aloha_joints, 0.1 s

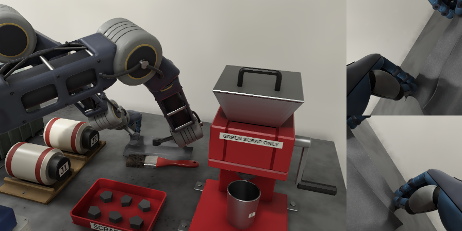R joints 37 72 12 78 -71 -36 24, 838 -352 40, 40 8 -91, 87 29 40, 0, tips 13 35 103, 18 46 106, 3 44 104, -11 40 102. L joints -39 69 -6 78 -122 31 144, 816 -200 49, 35 7 -93, -93 13 -34, 0, tips 13 -30 105, 18 -42 105, 3 -42 105, -11 -38 102. Torso joints 666. Camera -31 -596 580, 85 27 -45, 30 -95 1
[-0.682, 1.208, -0.103, 1.368, -2.124, 0.534, 2.510, 0.00, 0.013, -0.030, 0.105, 0.018, -0.042, 0.105, 0.003, -0.042, 0.105, -0.011, -0.038, 0.102, 0.650, 1.253, 0.201, 1.368, -1.246, -0.631, 0.427, 0.00, 0.013, 0.035, 0.103, 0.018, 0.046, 0.106, 0.003, 0.044, 0.104, -0.011, 0.040, 0.102, 0.666]

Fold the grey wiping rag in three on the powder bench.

[-0.675, 1.199, -0.116, 1.343, -2.096, 0.503, 2.472, 0.00, 0.014, -0.043, 0.100, 0.017, -0.034, 0.103, 0.003, -0.039, 0.103, -0.011, -0.039, 0.102, 0.641, 1.246, 0.203, 1.355, -1.258, -0.619, 0.453, 0.00, 0.014, 0.042, 0.101, 0.017, 0.039, 0.103, 0.003, 0.043, 0.103, -0.011, 0.040, 0.102, 0.665]
